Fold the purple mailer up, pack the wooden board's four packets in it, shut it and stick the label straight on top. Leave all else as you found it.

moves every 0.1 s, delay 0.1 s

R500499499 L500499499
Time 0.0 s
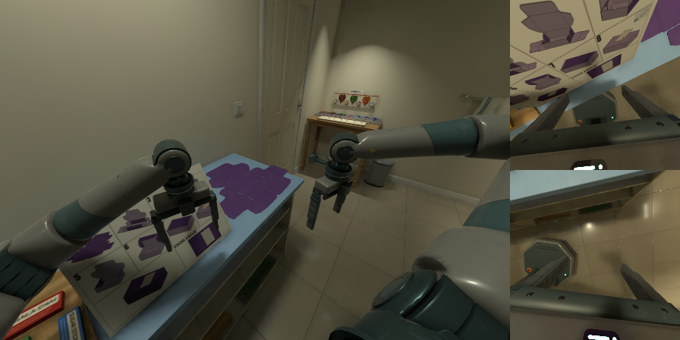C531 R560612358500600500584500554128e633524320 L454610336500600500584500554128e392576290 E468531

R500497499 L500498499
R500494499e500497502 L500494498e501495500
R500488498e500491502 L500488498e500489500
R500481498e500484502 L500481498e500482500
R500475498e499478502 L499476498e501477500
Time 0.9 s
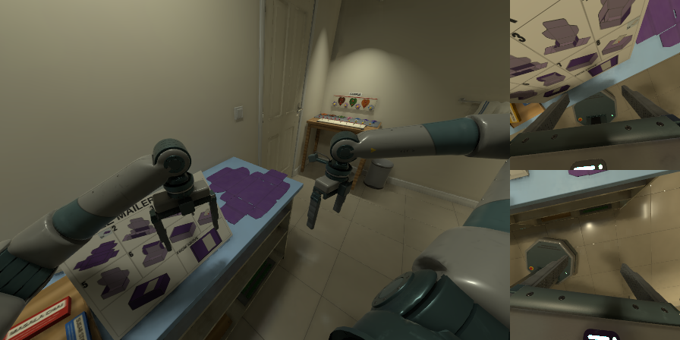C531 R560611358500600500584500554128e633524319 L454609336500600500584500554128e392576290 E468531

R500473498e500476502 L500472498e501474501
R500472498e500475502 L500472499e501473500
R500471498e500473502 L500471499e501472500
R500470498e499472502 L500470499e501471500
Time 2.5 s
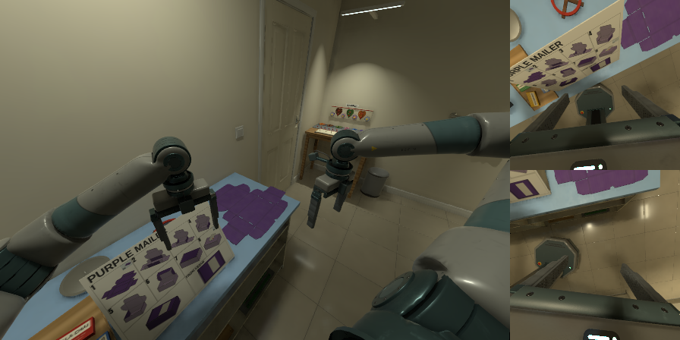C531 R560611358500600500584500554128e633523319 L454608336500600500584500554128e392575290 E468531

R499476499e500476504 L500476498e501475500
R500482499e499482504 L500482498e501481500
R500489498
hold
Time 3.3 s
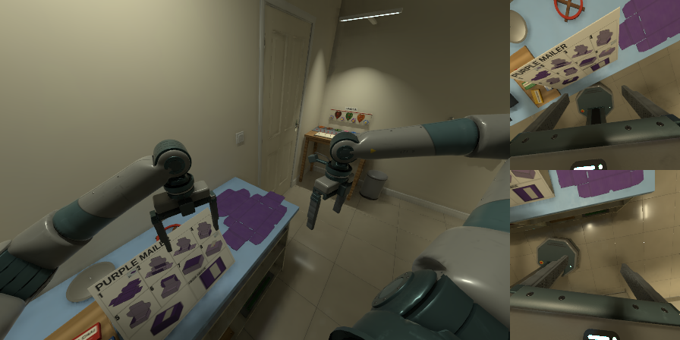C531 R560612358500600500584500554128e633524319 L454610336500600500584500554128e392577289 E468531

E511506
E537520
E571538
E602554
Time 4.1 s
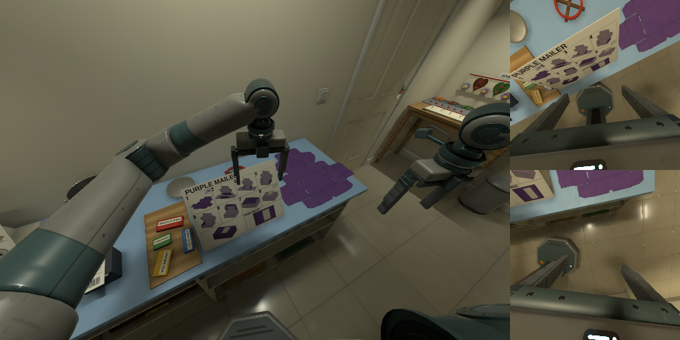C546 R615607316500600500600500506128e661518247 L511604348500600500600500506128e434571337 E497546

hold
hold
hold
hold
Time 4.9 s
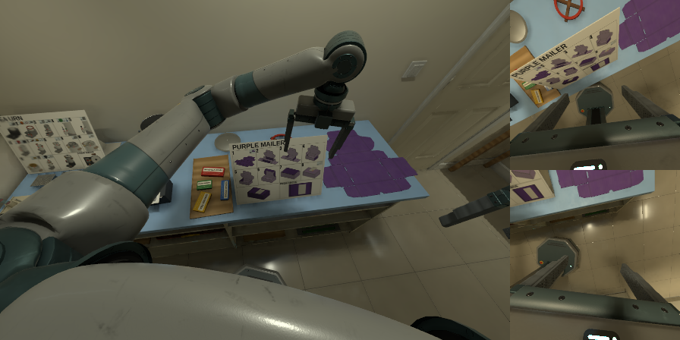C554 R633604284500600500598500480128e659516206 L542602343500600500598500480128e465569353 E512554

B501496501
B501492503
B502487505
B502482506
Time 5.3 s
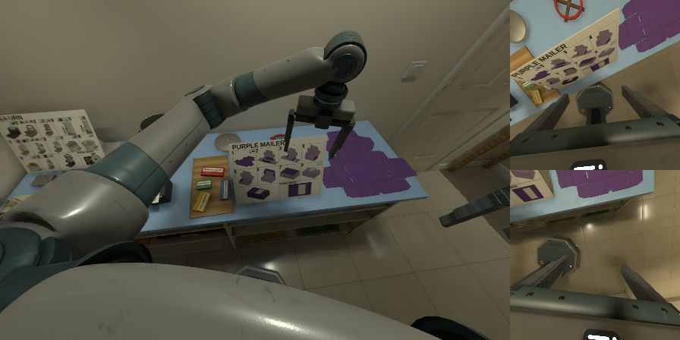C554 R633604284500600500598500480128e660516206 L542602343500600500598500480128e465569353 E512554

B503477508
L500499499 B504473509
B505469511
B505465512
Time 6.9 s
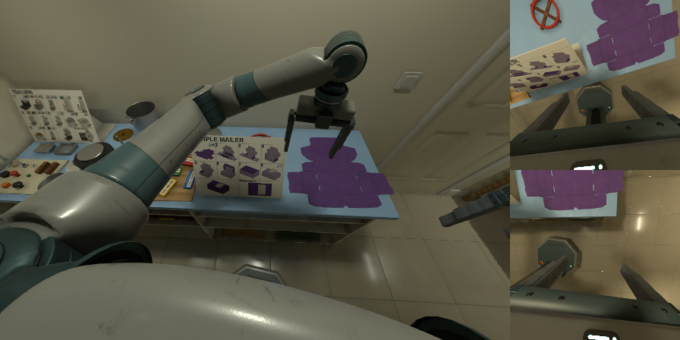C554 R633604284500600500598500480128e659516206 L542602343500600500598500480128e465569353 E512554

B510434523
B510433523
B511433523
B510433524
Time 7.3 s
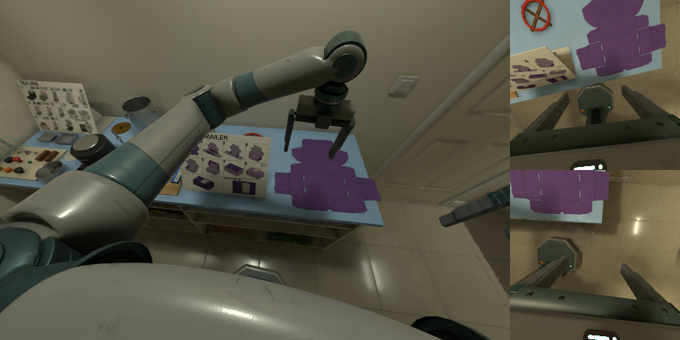C554 R633604284500600500598500480128e659516206 L542602343500600500598500480128e465569353 E512554

B510434523
B510435523
B510436522
B509437522
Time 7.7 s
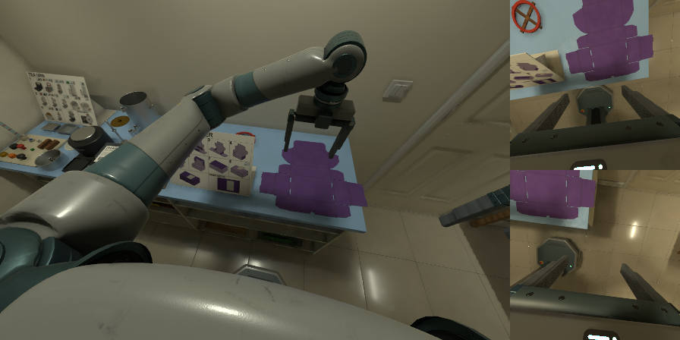C554 R633604284500600500598500480128e659516206 L542602343500600500598500480128e464569353 E512554

B509439521
B509441521
B509444520
B508447519
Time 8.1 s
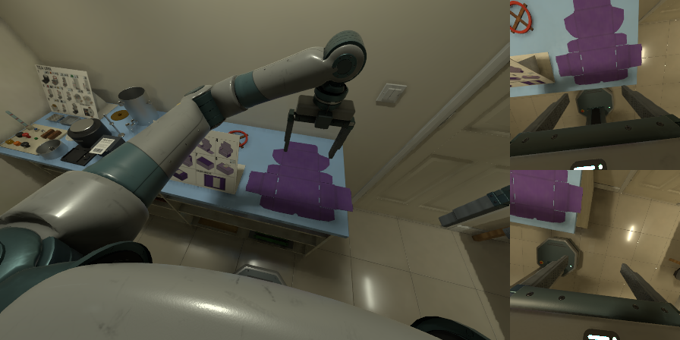C554 R633604284500600500598500480128e659516206 L541602343500600500598500480128e464569353 E512554

B507449517
B506452516
B506456516
B506460514
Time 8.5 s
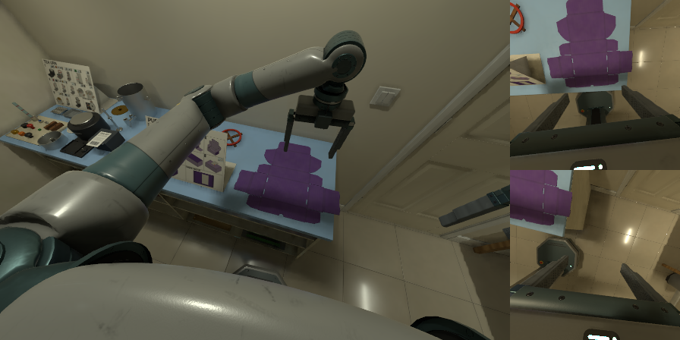C554 R633604284500600500598500480128e659516206 L541602343500600500598500480128e464569352 E512554

B506463513
B505467512
B504471510
B503476508
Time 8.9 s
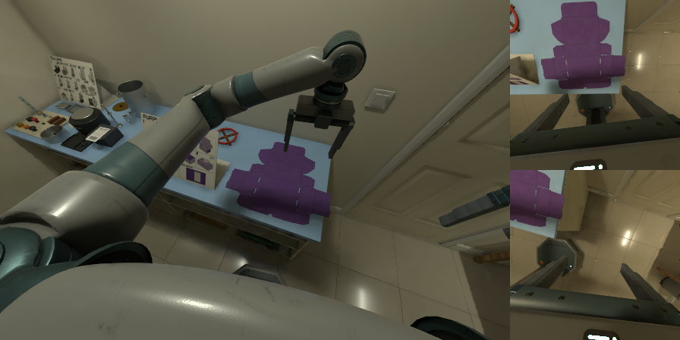C554 R633604284500600500598500480128e658516206 L541602343500600500598500480128e464569353 E512554

B503480507
B502485506
B501489504
B501494502
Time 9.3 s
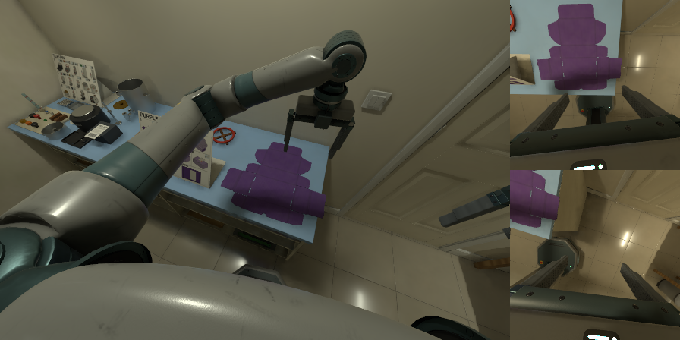C554 R633604284500600500598500480128e658516206 L541602343500600500598500480128e464569353 E512554

hold
hold
hold
hold
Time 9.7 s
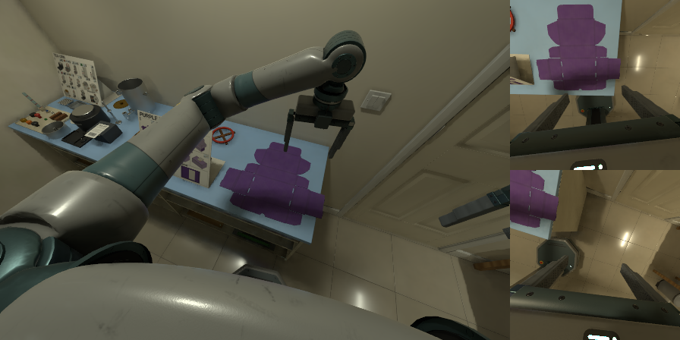C554 R633604284500600500598500480128e659516206 L541602343500600500598500480128e464569353 E512554

hold
hold
R498499499
R495500500500501502500
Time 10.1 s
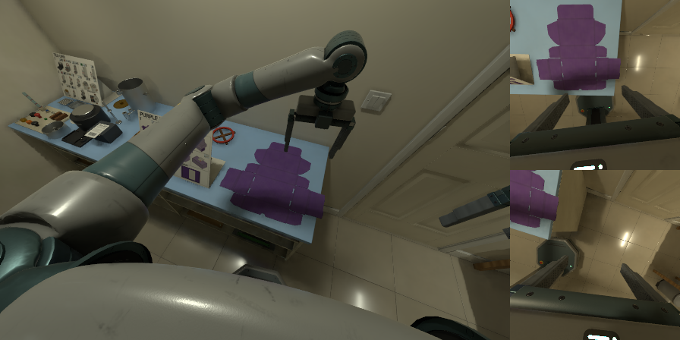C554 R633604284500600500598500480128e659516206 L542602343500600500598500480128e465569353 E512554

R491501501501503504500
R486503502501506507500
R481504504502509510500e503510500
R476505507502512514500e504512500
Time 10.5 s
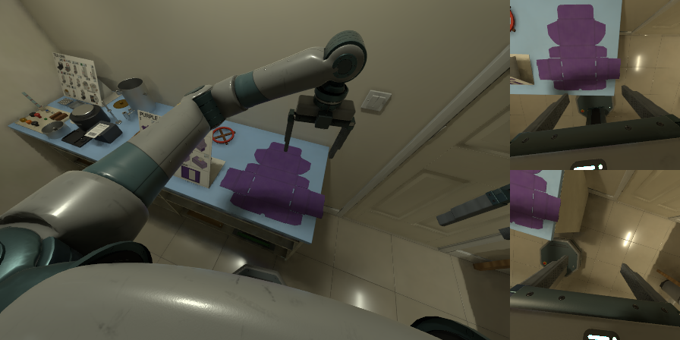C554 R631605285496600500597504477128e659517205 L542602343500600500598500480128e465569352 E512554

R471504510503515517500
R466503513503518520500
R463501517502520523500
R460499521502523526500
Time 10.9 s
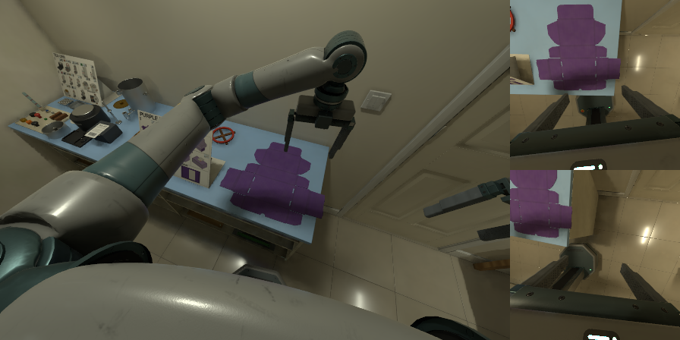C554 R623607288479598505590521463128e660521205 L542602343500600500598500480128e465569353 E512554

R458495526501525529500
R458491532500528531500
R460486537498531534500
R463481543497534537500
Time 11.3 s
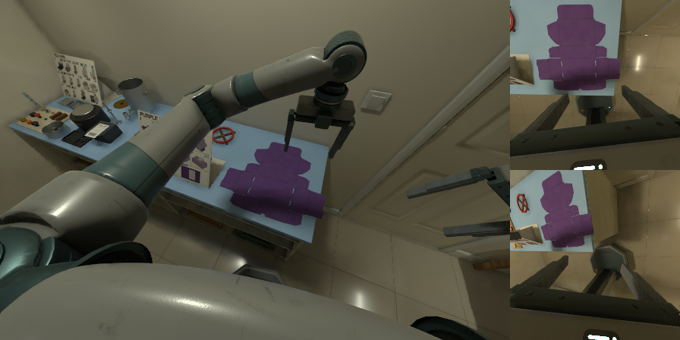C554 R610606296453587515566546441128e662529205 L542602343500600500598500480128e465569353 E512554

R469477548495536539500e505535506
R476474553492537541500
R484473558489538543500
R492473561487538545500
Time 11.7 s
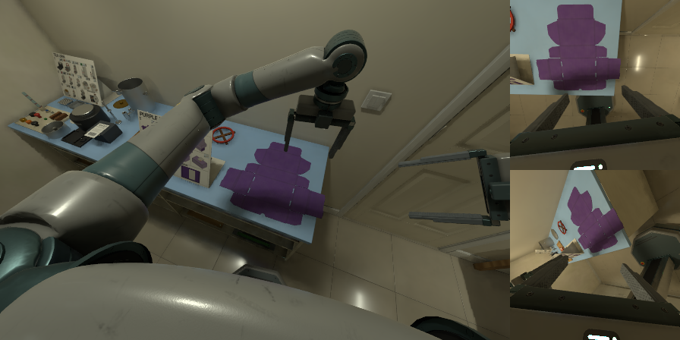C554 R599599311430563534516560421128e664538206 L542601343500600500598500480128e465568353 E512554

R499476563484538547500
R504478564481537549500e503541519
R505482562478534551500e502542523
R503485560476530552500e500543528
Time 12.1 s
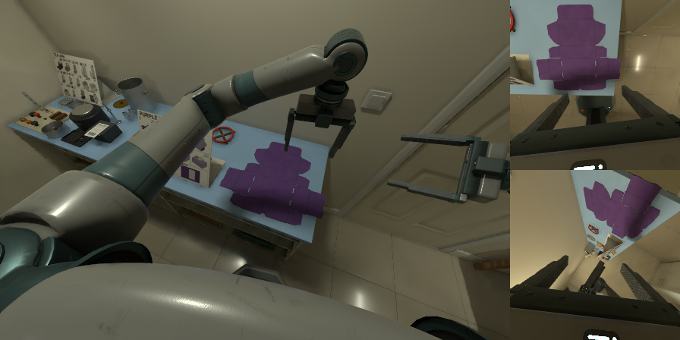C554 R598592331425533557454536419128e665551211 L542601343500600500598500480128e465568353 E512554

R499490557474526553500e499543531
R495494555472523554500e497543534
R491500553470520554500e495542537
R487507550468517554500e492543539
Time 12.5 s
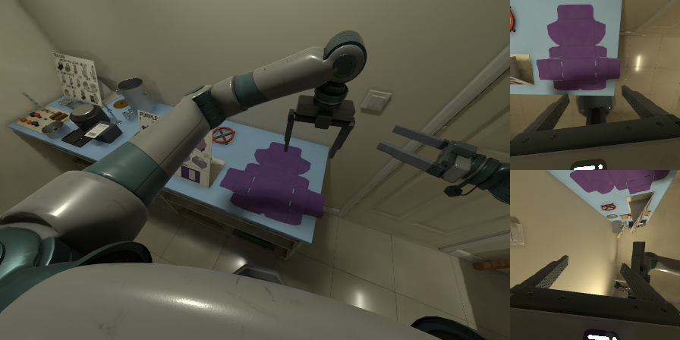C554 R598588350433510574426477436128e665564220 L542602343500600500598500480128e464569352 E512554

R482514547466514553500e490541541
R475521543464511552500e488539543
R468526539463509551500e486536544
R459529534461506549500
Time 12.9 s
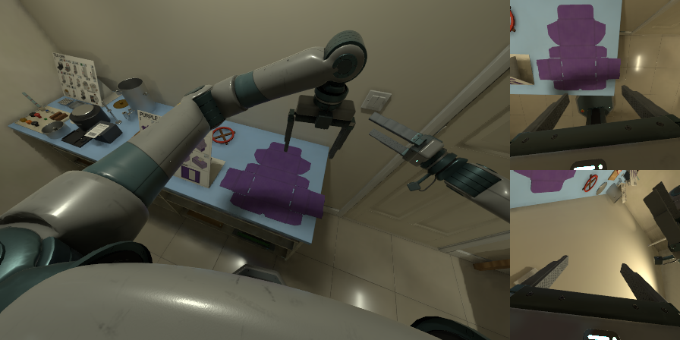C554 R594592366444502583451419469128e662577232 L542602343500600500598500480128e465569352 E512554

R451531529460504547500
R443533523459502544500
R438539516457501540500
R437548509454501534500e479520547
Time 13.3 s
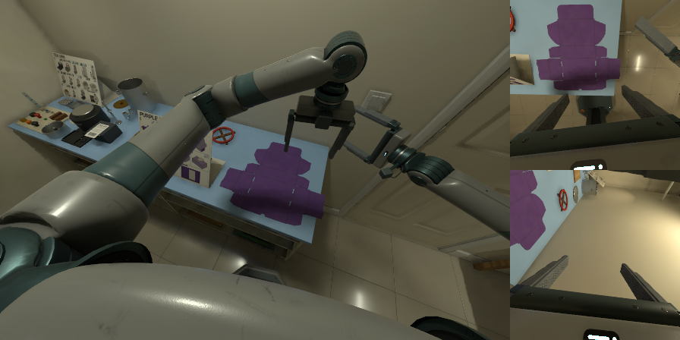C554 R580602377445510583501401512128e657587246 L542602342500600500598500480128e465569352 E512554

R442557501452501525500e480513545
R452563493453501516500e482507541
R464562486456501508500e485500537
R473559480460501502500e488496533
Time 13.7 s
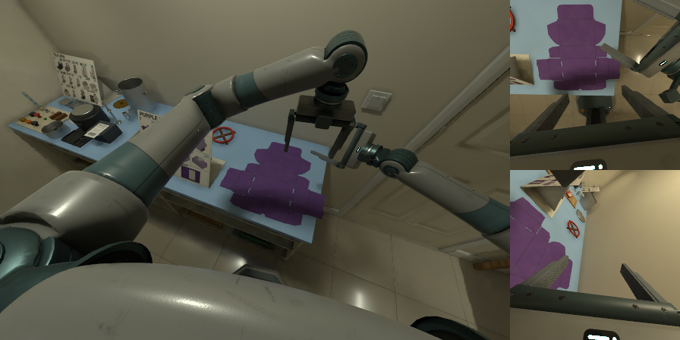C554 R562620379440532573532426559128e651593260 L542602342500600500598500480128e465569352 E512554

R480554475463501498500e489494530
R485547473467501496500e490494527
R488541471469500495500e490494525
R491535471472500495500e491494523
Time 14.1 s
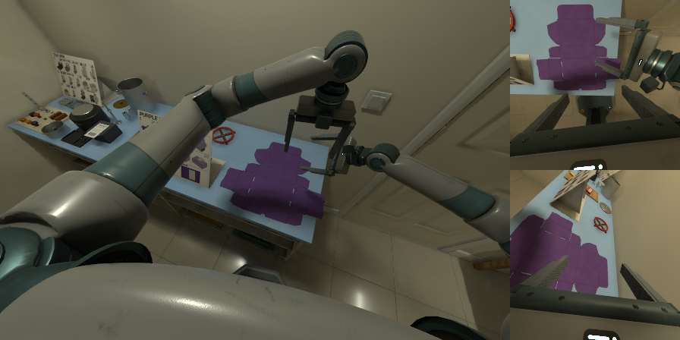C554 R554638372440559554534458584128e647592269 L542602342500600500598500480128e465569352 E512554

R493529471475500495500e491494521
R495524473478501495500e492494518
R496519475481501495500
R498515478483501495500
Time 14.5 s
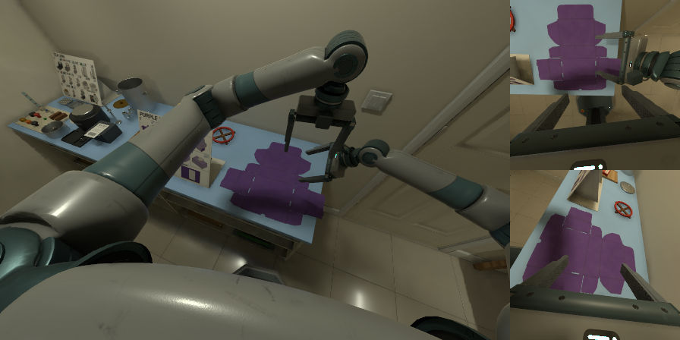C554 R552649363443575535533482593128e645590275 L542602342500600500598500480128e465568352 E512554

R499511481486500496500
R499508485489500497500
R499506488492500497500
R499503492
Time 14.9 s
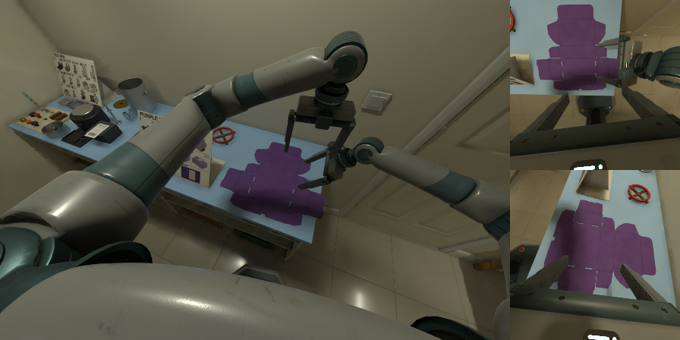C554 R552654357447582522533497594128e643589279 L542602342500600500598500480128e465569352 E512554

hold
hold
hold
R499499499
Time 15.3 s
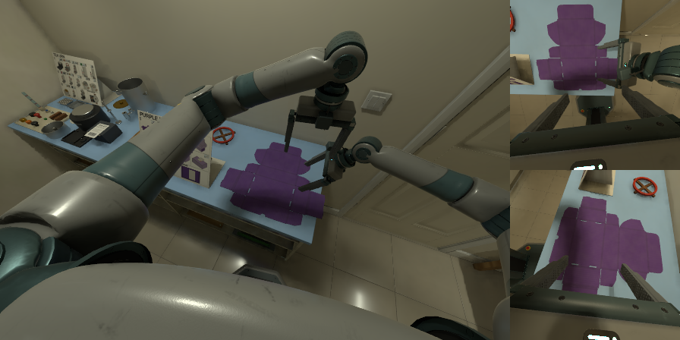C554 R552655355449584518533500594128e643588280 L542602342500600500598500480128e465569352 E512554

hold
R498499499
R498498498
hold
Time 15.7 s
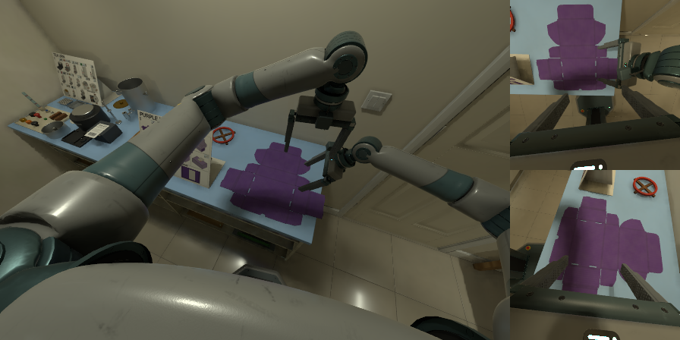C554 R552655355449584518533500594128e643588280 L542602342500600500598500480128e465569352 E512554

hold
hold
R486511504500500500464 L488515496501513500490e482494505
R473523508500500500460 L478532493501526500480e468489508
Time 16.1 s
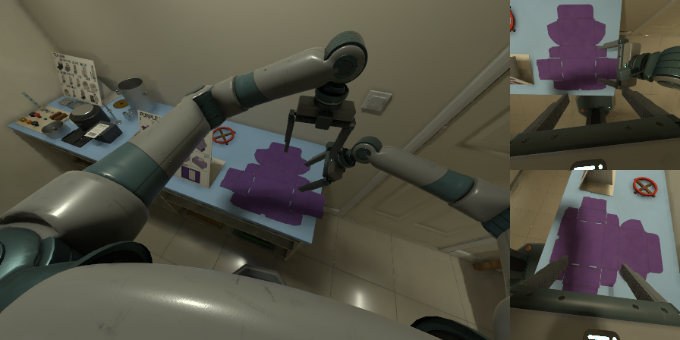C554 R552655355449584518533500594128e643588280 L542602342500600500598500480128e465569352 E512554

R461534512500499500460 L468545491501536501500e455483510
R457536514500500500460 L463550490501540500491e452480509
R457537515500500500472 L462551488500541501500e458494505
R459535515 L463552487500541501490e462510501
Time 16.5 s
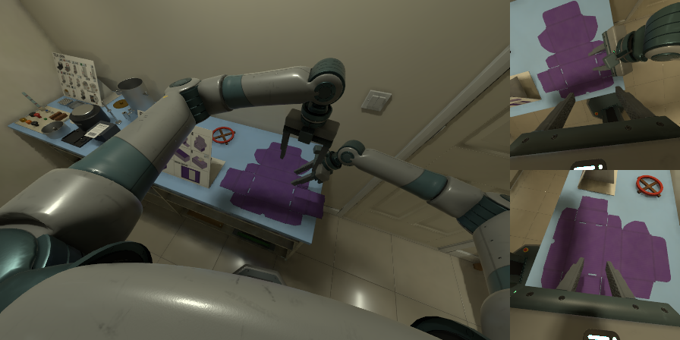C554 R542664358448584518533500595048e635595286 L534614340499600502586502449099e453564355 E512554

R465530512 L465552488500541501500e464522498
R473523509 L466552490501541500490
R482514504 L466553491501541500500
R490507502 L465553491501541501491
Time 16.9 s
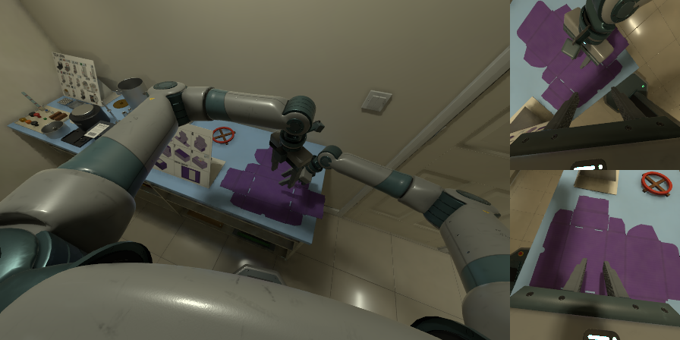C554 R531674363448584517533501594039e625602292 L523631337499600503554503416079e441568355 E512554

L465553490501541501500
L465554489501541501500
L467555489501541501500
L469556490501540500500
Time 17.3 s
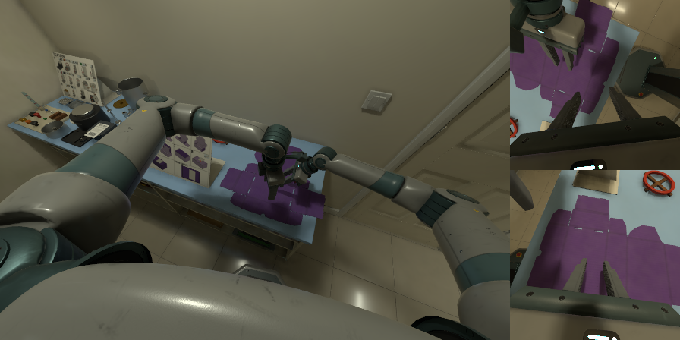C554 R528676364448584518533500594039e623603293 L512649334500600504510504401070e430577352 E512554

L474559491501532500500e477522489
L480560493501523500500
L488553495501513500500
L494541498
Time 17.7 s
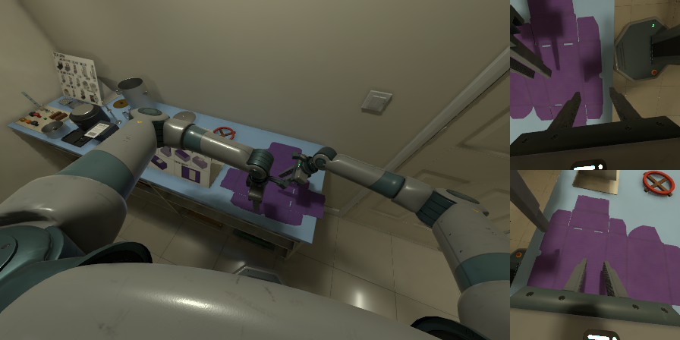C554 R529676364448584518533500594039e623603293 L504668331502600505472505404070e422584349 E512554

L498526499
L500514499
hold
hold
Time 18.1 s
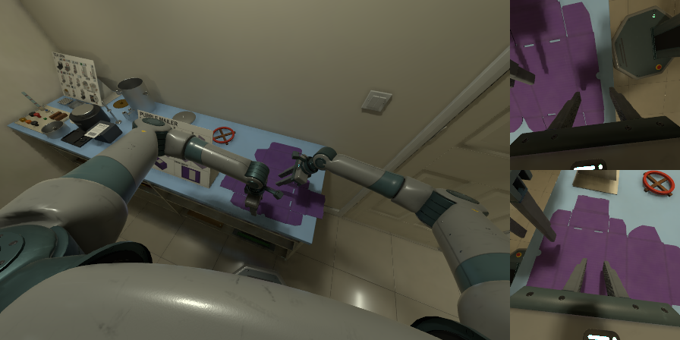C554 R528676364448584518533500594039e623603293 L502679331502600505467505406070e421590346 E512554

L500500499
hold
hold
hold
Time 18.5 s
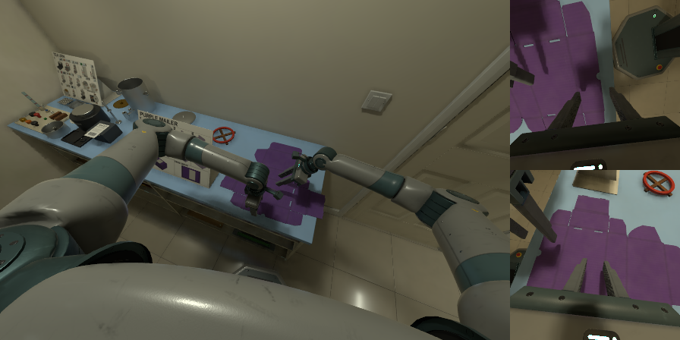C554 R528676364448584518533500594039e623603293 L502680331502600505467505406070e421590346 E512554

hold
L499498498
hold
hold
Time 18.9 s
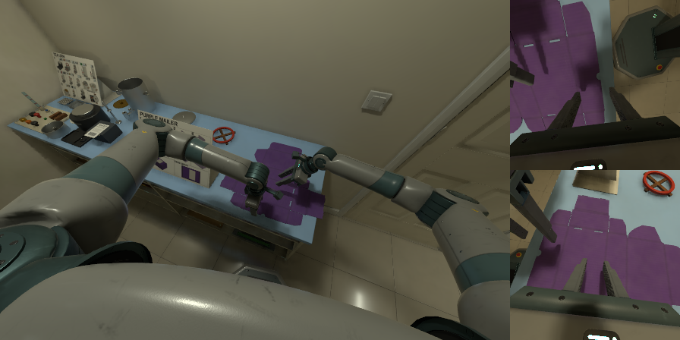C554 R528676364448584518533500594039e623603293 L502680331502600505467505406070e421590346 E512554

hold
hold
R495509500
R491520502
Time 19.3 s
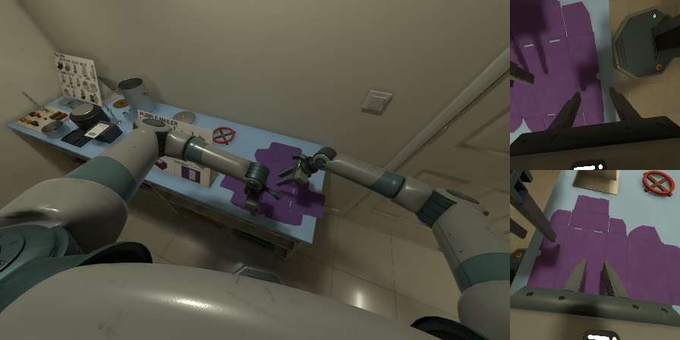C554 R528676364448584518533500594039e623603293 L502680331502600505467505406070e421590346 E512554

R487529505
R486531507
R491529505
R495523502
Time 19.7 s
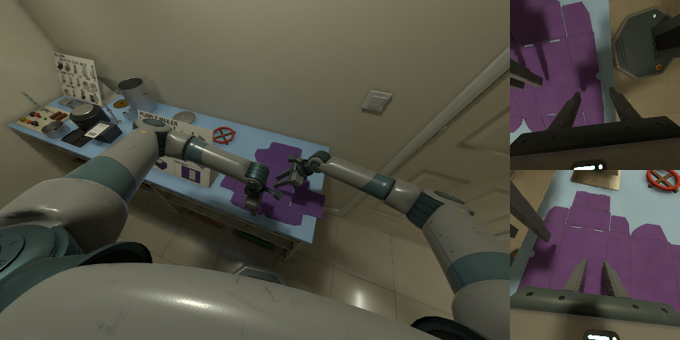C554 R525684365448584517533501594039e618607294 L502680331502600505467505406070e421590346 E512554

R498515499
R499509496 L502499498
R506509492 L511500495
R513509488e509500494 L520500492
